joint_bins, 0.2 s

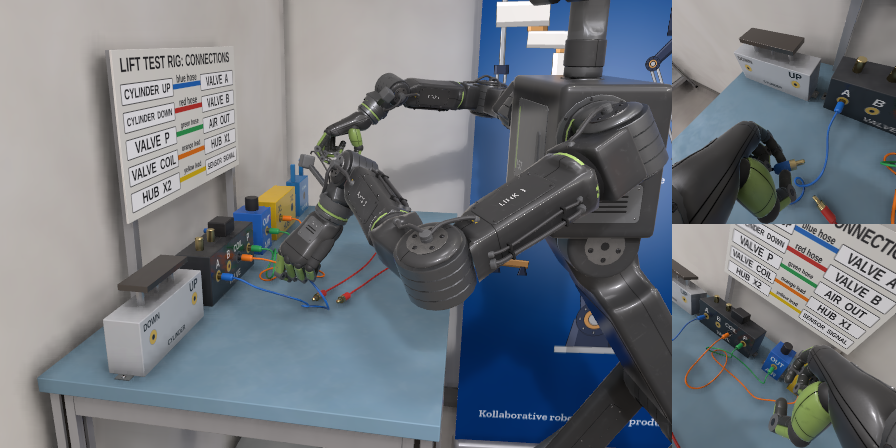R joints 125 92 -118 124 -104 53 -140, 437 -346 202, 13 21 -97, 99 0 14, 11, tips 18 29 106, 17 66 108, 6 43 74, -10 40 66, -21 39 60. L joints 62 24 -69 105 39 -94 120, 502 22 76, 5 -47 -88, -74 -61 28, 2, tips 17 -34 106, 18 -57 107, 7 -45 62, -10 -43 56, -22 -42 51. Torso joints 448. Base. Camera 427 1065 487, 1 -96 -29, -100 -1 0

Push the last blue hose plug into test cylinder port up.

128 128 128 128 128 128 128 30 128 128 128 128 128 128 128 128 128 128 128 128 128 128 128 130 124 132 112 129 124 143 0 128 128 128 128 128 128 128 128 128 128 128 128 128 128 128 129 128 128 128
